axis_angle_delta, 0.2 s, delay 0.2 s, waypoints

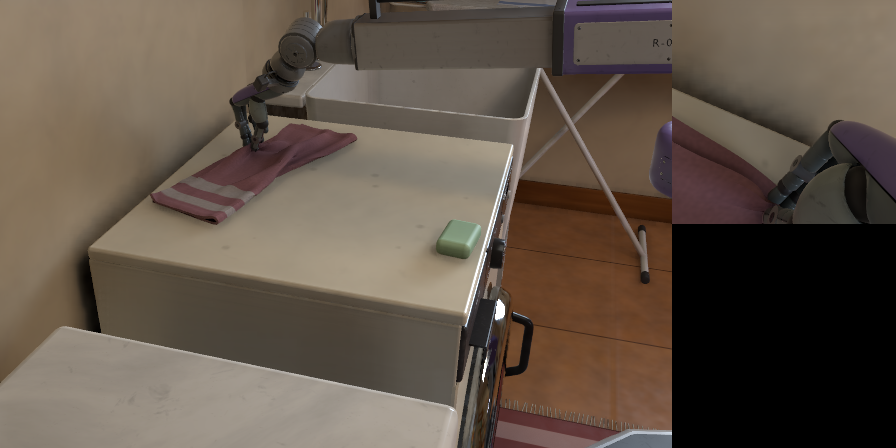R 691 595 883, -1 3 -100, 91 41 0, 0, tips 15 38 123, 20 53 120, 6 52 124, -13 48 120, -28 50 106. Camera -562 1082 1448, 77 -41 -48, -47 -88 0

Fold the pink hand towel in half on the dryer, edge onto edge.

position: 1.4 0.4 -0.4; rotation: 0.36 -0.81 -0.47 0.1; thumb: 0.6 4.0 -2.5; index: -0.1 -2.1 -1.0; middle: -0.1 -1.5 -0.8; ring: 0.0 0.0 0.0
